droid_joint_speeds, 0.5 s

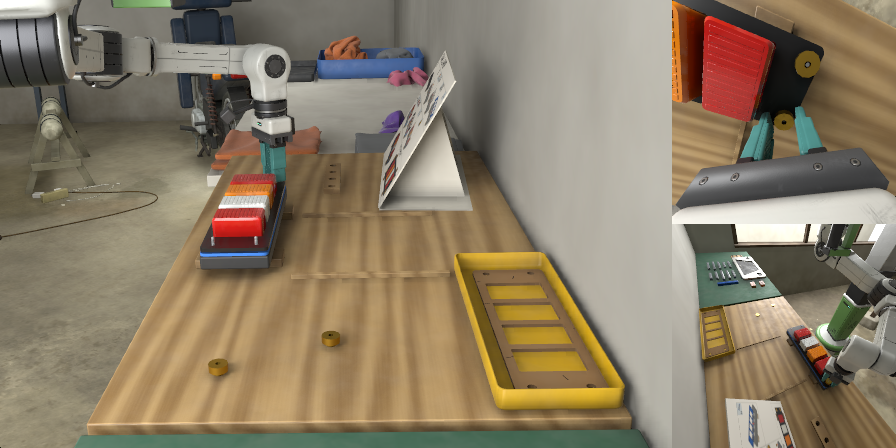R joints -112 80 94 69 -83 -82 2, 489 552 76, 1 0 -100, -65 76 -1, 32. Torso joints 473. Base. Camera 937 -939 533, -20 92 -35, 98 20 -3

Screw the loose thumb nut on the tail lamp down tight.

[0.00, -0.02, -0.03, 0.00, 0.03, -0.02, -2.22, 0.66, -0.001, 0.000, 0.000, 0.000]
